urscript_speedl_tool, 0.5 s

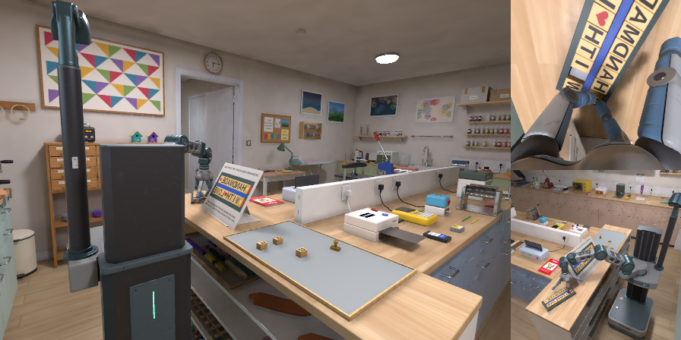R -310 361 1553, 0 100 1, 99 1 -10, 3, tips 0 -11 157, 124 0 138, 0 11 157, -124 0 138. Base. Camera 417, 0 13 99, 100 -3 0

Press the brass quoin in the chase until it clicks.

speedl(in_tool([-0.001, 0.000, 0.011, 0.00, 0.00, 0.00]), a=5)
rq_move(246)
set_thumb([0.000, 0.000, 0.000])
set_index([0.000, 0.000, 0.000])
set_middle([0.000, 0.003, 0.000])
set_ring([0.000, 0.000, 0.000])
set_base([0.000, 0.000, 0.000])
